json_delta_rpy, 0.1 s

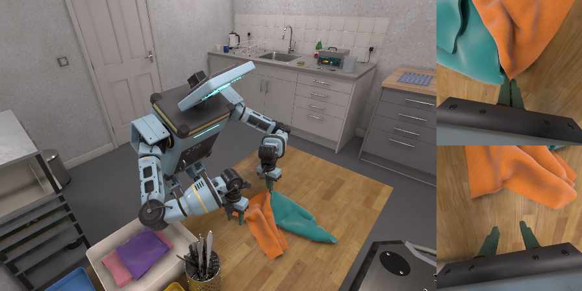R 488 -158 848, 9 0 -100, 98 18 9, 44. L 468 126 817, 13 2 -99, -99 -4 -14, 2. Base. Camera 930 -661 1651, -61 58 -54, 71 70 -4

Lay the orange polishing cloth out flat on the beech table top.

{"right": {"position": {"x": -4.0, "y": 4.0, "z": -0.8}, "rotation": {"roll": 0.0, "pitch": 0.0, "yaw": -1.0}}, "left": {"grip": 0.04}}
